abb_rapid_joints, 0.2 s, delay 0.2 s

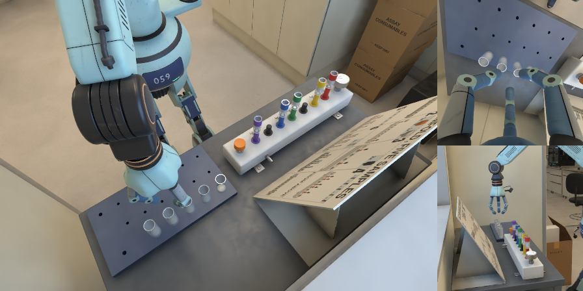R joints 21 34 89 4 50 -104, 505 -197 120, 0 1 -100, 17 99 1, 35, tips 0 -26 147, 22 13 146, -22 13 147. Torso joints 280. Base. Camera 746 -203 592, -48 27 -83, 56 83 -5
MoveAbsJ [21.1,34.5,88.5,4.2,50.2,-104.0], vmax, fine, tool0;
g_MoveTo 35.5;
Set_thumb [0.0,-25.8,147.0];
Set_index [22.4,12.9,146.3];
Set_middle [-22.3,12.5,146.8];
Set_torso [280.0];
Set_base [0.0,0.0,0.0];

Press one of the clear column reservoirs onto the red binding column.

MoveAbsJ [25.9,41.3,81.1,4.6,50.7,-108.9], vmax, fine, tool0;
g_MoveTo 35.6;
Set_index [22.5,13.1,146.3];
Set_middle [-22.4,12.5,146.7];
